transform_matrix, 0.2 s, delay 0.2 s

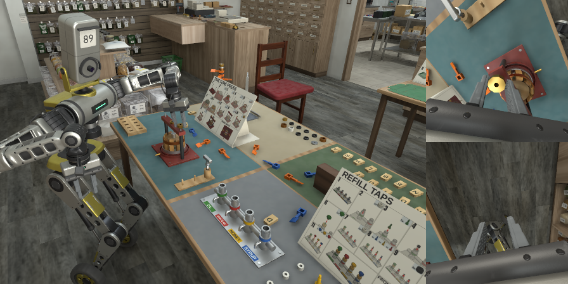R 326 -419 182, 0 0 -100, -62 -79 0, 38. L 441 118 202, 15 1 -99, -99 -5 -16, 32. Base. Camera 960 -1083 817, -25 84 -48, 96 29 0
right matrix: 0.785 -0.619 0.001 0.326 -0.619 -0.785 -0.004 -0.419 0.003 0.002 -1.000 0.182; gripper: 0.038
left matrix: 0.053 -0.987 0.155 0.441 -0.999 -0.052 0.011 0.118 -0.002 -0.155 -0.988 0.202; gripper: 0.032
base: 0.000 0.000 0.000

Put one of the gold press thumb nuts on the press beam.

left matrix: 0.054 -0.986 0.157 0.441 -0.999 -0.053 0.010 0.117 -0.001 -0.158 -0.987 0.199; gripper: 0.000
